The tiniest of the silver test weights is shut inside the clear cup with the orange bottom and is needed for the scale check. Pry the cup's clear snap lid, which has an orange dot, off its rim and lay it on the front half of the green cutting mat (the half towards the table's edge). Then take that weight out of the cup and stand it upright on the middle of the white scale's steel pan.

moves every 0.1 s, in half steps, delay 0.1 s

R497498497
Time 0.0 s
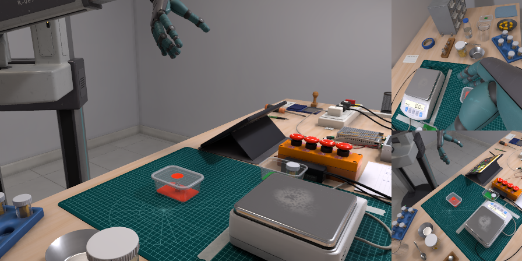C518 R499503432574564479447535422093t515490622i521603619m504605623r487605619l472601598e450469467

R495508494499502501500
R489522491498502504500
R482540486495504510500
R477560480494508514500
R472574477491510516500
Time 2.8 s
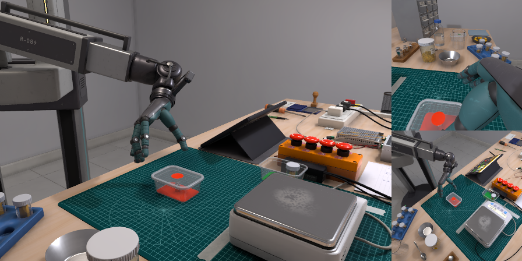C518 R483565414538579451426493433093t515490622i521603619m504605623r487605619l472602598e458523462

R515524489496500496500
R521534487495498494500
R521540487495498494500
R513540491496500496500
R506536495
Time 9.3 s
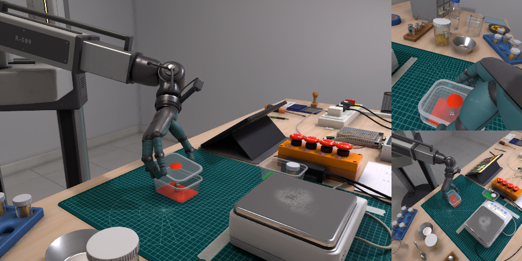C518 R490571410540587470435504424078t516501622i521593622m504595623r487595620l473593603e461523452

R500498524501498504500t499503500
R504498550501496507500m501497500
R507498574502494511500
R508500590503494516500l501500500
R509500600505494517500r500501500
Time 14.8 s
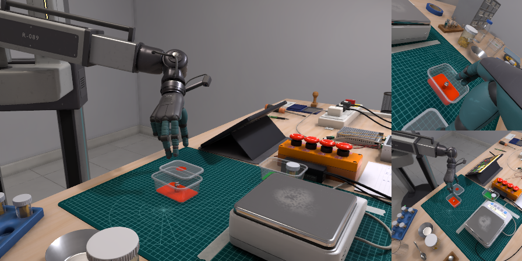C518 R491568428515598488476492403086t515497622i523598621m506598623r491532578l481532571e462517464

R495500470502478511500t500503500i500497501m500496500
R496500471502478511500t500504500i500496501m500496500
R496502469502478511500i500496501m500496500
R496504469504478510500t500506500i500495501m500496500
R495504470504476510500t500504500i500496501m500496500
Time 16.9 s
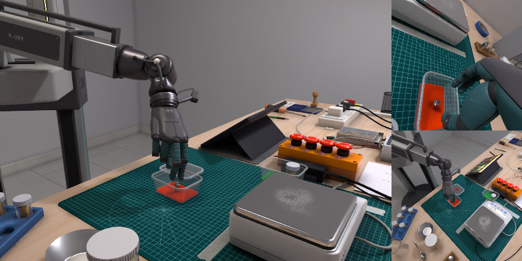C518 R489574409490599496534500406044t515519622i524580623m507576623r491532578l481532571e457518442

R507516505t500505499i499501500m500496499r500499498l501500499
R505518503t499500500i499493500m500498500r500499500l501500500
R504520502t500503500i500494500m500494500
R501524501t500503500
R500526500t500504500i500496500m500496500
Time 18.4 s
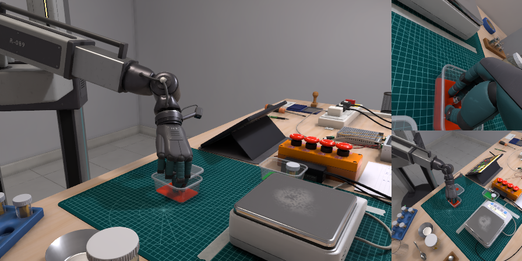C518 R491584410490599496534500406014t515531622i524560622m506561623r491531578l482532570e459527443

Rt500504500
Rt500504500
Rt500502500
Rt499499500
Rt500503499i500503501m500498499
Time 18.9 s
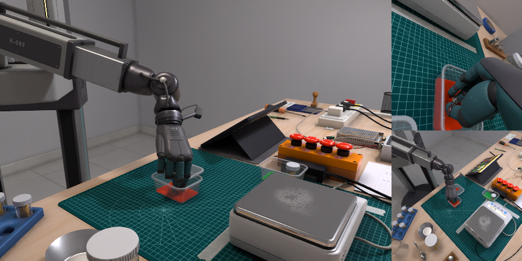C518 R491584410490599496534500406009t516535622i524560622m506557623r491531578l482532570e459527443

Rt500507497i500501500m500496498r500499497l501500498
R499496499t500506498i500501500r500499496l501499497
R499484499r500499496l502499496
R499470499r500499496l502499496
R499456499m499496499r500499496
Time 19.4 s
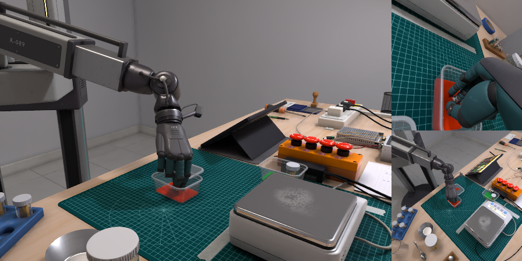C518 R491583410490599496534500406008t516537621i524561622m507557623r491530575l482531567e459526443

R499448499r500499496l501500498
R499454499i500499500r500499496l501500498
R497466497
R499482496t499505499m500495498r500500496l501500498
R500494497
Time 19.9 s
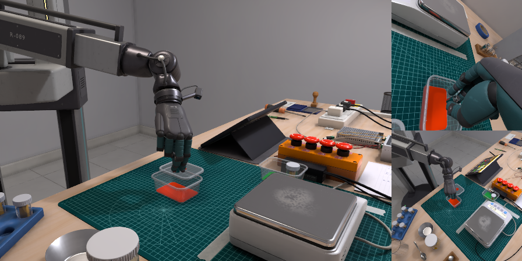C518 R491570410490599496534500406006t516538621i524561622m506555623r492529570l483530562e459515443

Rt500504499i499497500r500500497l501501498
Ri499496499m500499499r500500496
R500498497t501504499i499494499m500499500l500500498
R508490491r500500497
R518478481500498497500t501505498r500500497
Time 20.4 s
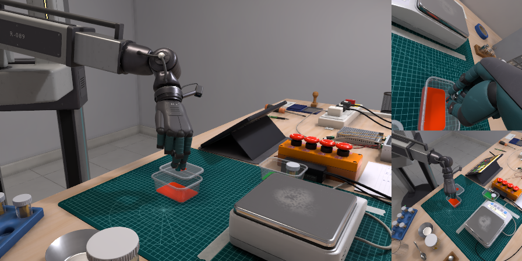C518 R491570410490599496534500406002t515539621i524561623m506552621r492529567l483531559e459515443

R533462471500496497500t500506498m500499500
R546452459500494497500i499495499
R557454449500494497500
R563460444500492494500
R568474441500492494500
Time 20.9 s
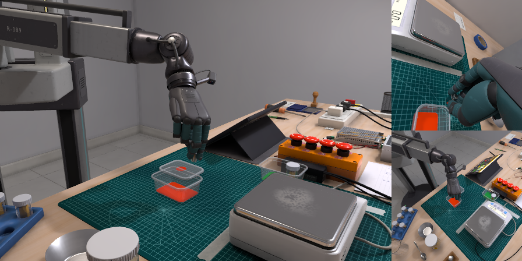C518 R504559400492600496538499408002t514539621i524560622m506552622r492529565l483530558e471506432

R570488437499492496500
R573496437500492494500t502507498i499495499m500499500
R574498436499492493500
R574500436499492493500
R573502437500494494500t501505499i499497499m501500500r499501499
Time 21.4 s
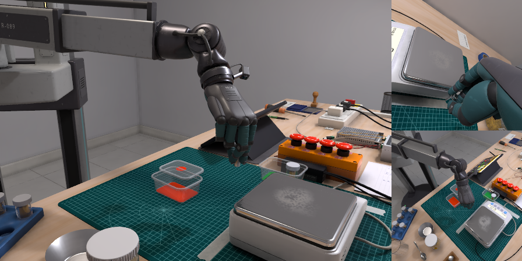C518 R525557383497600496545498411002t515539621i524560622m506552622r492529565l483530558e488505415

R570502437499494496500t501503499m500501500r499501500l501501502
R567504443499492496500t501502499i499498499r499501502l501501504
R552516453500494494500i500499500m500502501r500500503l501501505
R533526468499496496500t501502500r500500504l501500505
R516528485t501504499i499496499m500501501
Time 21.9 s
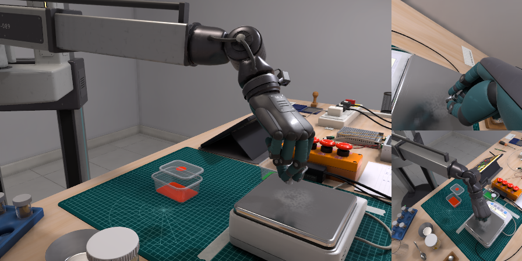C518 R542559370500600496550497413003t515539622i523561623m506552622r492530568l483531561e501507403

R502524496t501505499i499494499m500499500r500500499l501500501
R497518500t501503499i499497499m500501500
R497514500m500501500
Rt501502499r500500499l500500501
R499502499i500498500r499500500l500500502
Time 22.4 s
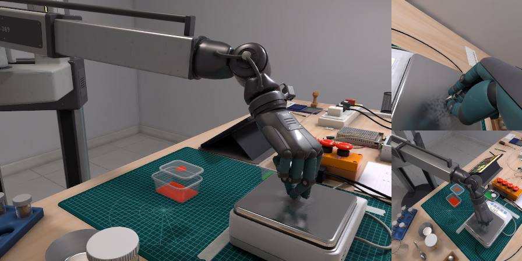C518 R544565368501600495551496414003t515539622i523561623m506552622r492530570l483531562e503513402

Rt500501500r499500501l500501503
Rt500502499i500497499
Rl501500501
Rt500501500i500499500r500500499l500500499
Rt501500500i500501500
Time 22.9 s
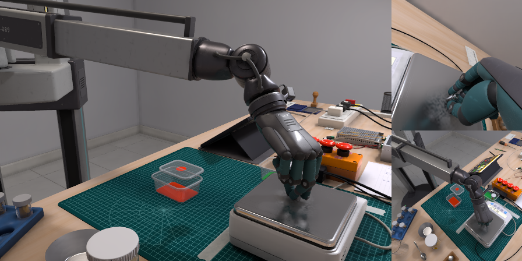C518 R544565368501600495551495414003t515539622i524561622m506553622r491530572l482531564e503513402

Rt500499500l500500499
Rt500499500i499501500m500501500
Rt500498500i499501500m500502500
Rt500497500i500503500m500504500
Rt500493500i500506500m500509500r500500502l500500502
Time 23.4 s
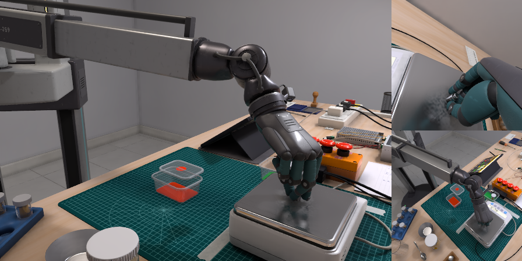C518 R544565368501600495551495414007t515537622i523563623m506554622r491530571l482531563e503513402

Rt500491500i500508500m500513500r500501503l501500504
Ri500506500r500501504l500501506
Ri500502500r500501503l500501505
Rt500498500i500499500r500501503l500501502
R499496499t500498500m500501500l500501502
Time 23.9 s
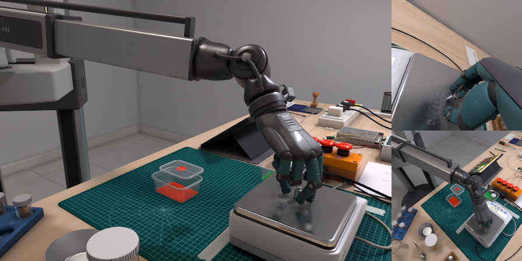C518 R544565368501600495551495414026t515528622i524571623m506568622r491531576l482531568e503513402

R499482499t500498500m500502500l501501502
R496464498t500498500r500500501
R487446504497500494500t500496500i500502500m500504500
R475438511494500487500t500498500i500501500m500502500l500500501
R458440522488500478500t500495500i500504500m500504500
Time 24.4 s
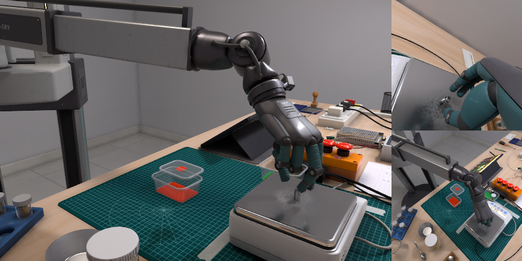C518 R542556369504600494550492414031t515525622i523570623m506571623r492532578l482532570e498505404

R445450528485500471500t500499500i500502500m500501500
R442456531483500469500t500496500i500504500m500504500
R443460529485500471500t500499500i500501500m500501500
R453468523487500477500t500496500i500504500m500504500
R467478514491500481500t501496500
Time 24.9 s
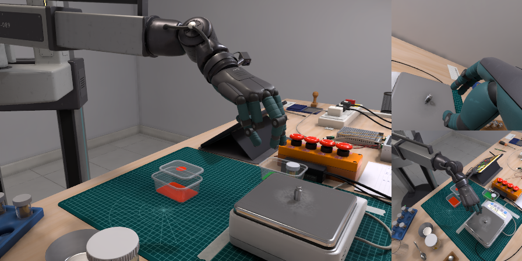C518 R530543375527594481546470416038t514521622i524574623m506575623r492532578l482532570e477503416

R483490505
hold
hold
hold
hold
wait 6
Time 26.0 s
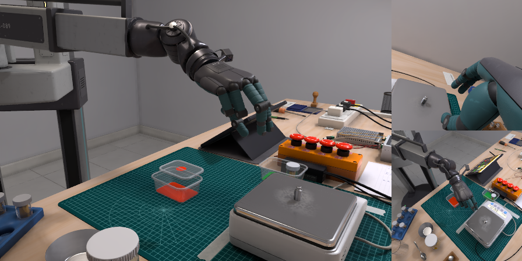C518 R526540378535591478543463418045t515517622i524577623m506577623r492532578l482532570e470503419

hold
hold
hold
hold
hold
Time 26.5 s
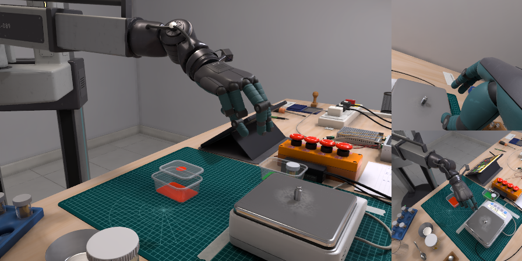C518 R526540378535591478543463418045t515517622i524577623m506577623r492532578l482532570e470503419

hold
hold
hold
hold
hold
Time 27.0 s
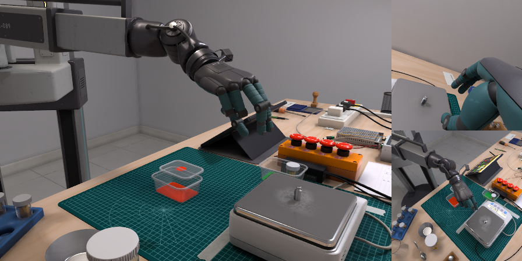C518 R526540378535591478543463418045t515517622i524577623m506577623r492532578l482532570e470503419

done
